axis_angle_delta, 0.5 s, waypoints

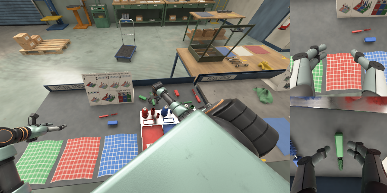R 504 -419 39, 16 -7 -99, 40 92 0, 43, tips 0 -30 145, 12 30 146, -12 30 147. L 575 254 250, 43 -30 -85, -58 -82 0, 61, tips 0 40 145, 12 -38 146, -12 -39 146. Base. Head -35 52. Camera 115 -44 793, 50 -35 -79, -57 -82 0

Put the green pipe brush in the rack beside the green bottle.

right position: 0.3 -0.1 -1.8; rotation: -0.28 -0.57 -0.77 0.7; gripper: 4.5; thumb: 0.0 -0.1 0.0; index: 0.0 0.0 0.0; middle: 0.0 0.0 0.0
left position: 0.0 0.0 0.0; rotation: 0.24 0.97 -0.06 0.1; gripper: 6.2; thumb: 0.0 0.0 0.0; index: 0.0 0.0 0.0; middle: 0.0 0.0 0.0
base: 0.0 0.0 0.0
